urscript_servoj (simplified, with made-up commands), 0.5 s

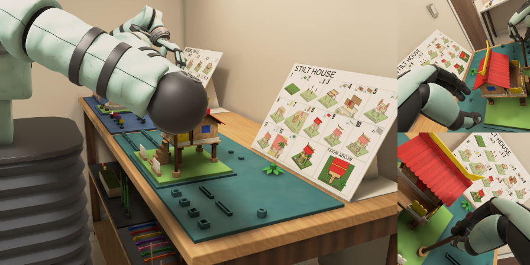R joints 53 44 -60 137 74 -130 132, 379 -98 157, 3 1 -100, 100 -1 3, 0, tips 13 31 104, 21 44 106, 5 45 105. L joints 41 48 -14 104 117 -97 23, 468 177 241, -18 -26 -95, -61 78 -10, 30, tips 12 -18 105, 18 -61 105, 4 -60 106. Torso joints 303. Base. Camera 77 -902 388, 40 87 -28, 91 -41 0
right: servoj([0.9198, 0.7693, -1.0440, 2.3854, 1.2900, -2.2650, 2.3083])
right: rq_move(254)
right: set_thumb([0.013, 0.031, 0.104])
right: set_index([0.021, 0.044, 0.106])
right: set_middle([0.005, 0.045, 0.105])
left: servoj([0.7111, 0.8451, -0.2524, 1.8067, 2.0420, -1.6878, 0.4081])
left: rq_move(161)
left: set_thumb([0.012, -0.018, 0.105])
left: set_index([0.018, -0.061, 0.105])
left: set_middle([0.004, -0.060, 0.106])
set_torso([0.303])
set_base([0.000, 0.000, 0.0000])

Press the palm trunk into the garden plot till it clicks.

right: servoj([0.9301, 0.7692, -1.0394, 2.3876, 1.3097, -2.2758, 2.3178])
right: rq_move(255)
right: set_thumb([0.013, 0.033, 0.104])
right: set_index([0.020, 0.041, 0.105])
right: set_middle([0.005, 0.042, 0.104])
left: servoj([0.7102, 0.8457, -0.2518, 1.8083, 2.0422, -1.6875, 0.4085])
left: rq_move(160)
left: set_thumb([0.013, -0.019, 0.105])
left: set_index([0.018, -0.060, 0.105])
